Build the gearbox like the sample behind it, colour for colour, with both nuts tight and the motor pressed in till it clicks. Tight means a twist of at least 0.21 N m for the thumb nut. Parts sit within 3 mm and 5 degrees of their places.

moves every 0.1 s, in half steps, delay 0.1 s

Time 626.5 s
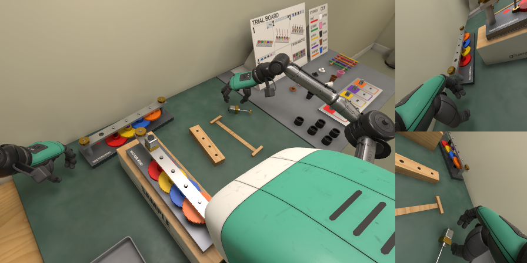C549 R548640416505598521402501519042t515518624i523575625m506575625r490540566l479539560e635612356 L417641329500600500473500404032t515477624i523430625m506430626r490459566l478460559e434614230

R498500499506536492500
R496500499506536492500
R497500500506534492500e488488508
R497500500508534491500
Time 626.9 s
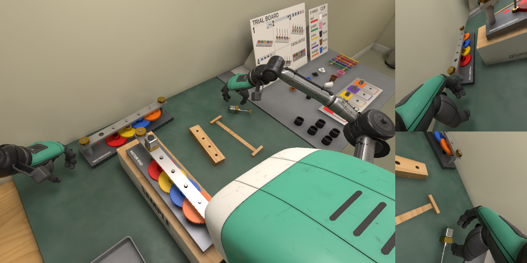C549 R548641416518596523412506548042t515518624i523575625m506575625r490540566l479539560e633610357 L417641329500600500473500404032t515477624i523430625m506430626r490459566l478460559e434614230

R498500499508536491500
R498502499506536492500
R497502500506536492500
R496502502505534491500
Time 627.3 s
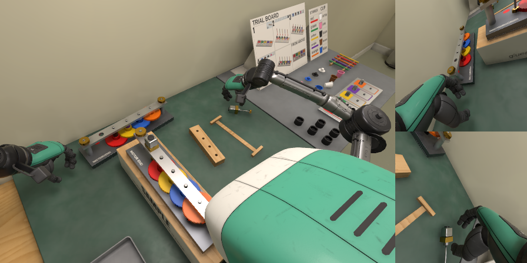C549 R548641416530593521429508570042t515518624i523575625m506575625r490540566l479539560e629609360 L417641329500600500473500404032t515477624i523430625m506430626r490459566l478460559e434614230

R497502500505534491500e466482516
R497502500508536491500
R497500500508536491500
R497500500506534492500
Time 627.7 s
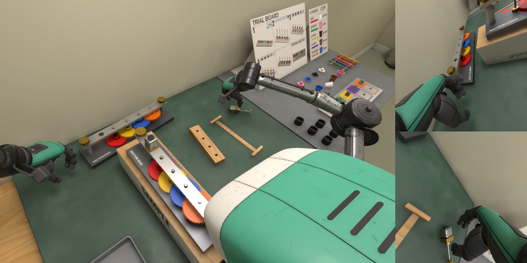C549 R548641416540590516448508585042t515518624i523575625m506575625r490540566l479539560e623606362 L417641329500600500473500404032t515477624i523430625m506430626r490459566l478460559e434614230

R499502502506534492500
R499502502506536490500
R497502500506536490500
R497500500506534492500
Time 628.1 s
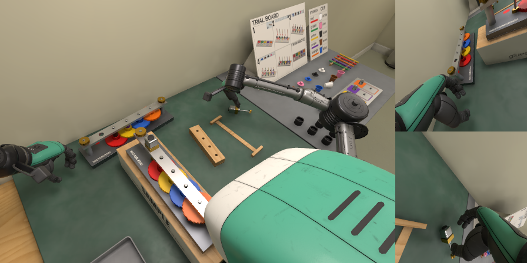C549 R547642416550586507476506597042t515518624i523575625m506575625r490540566l479539560e611604366 L417641329500600500473500404032t515477624i523430625m506430626r490459566l478460559e434614230

R500500500506534492500e458488507
R502502501506534492500
R499500502506532492500
R499502502504528493500
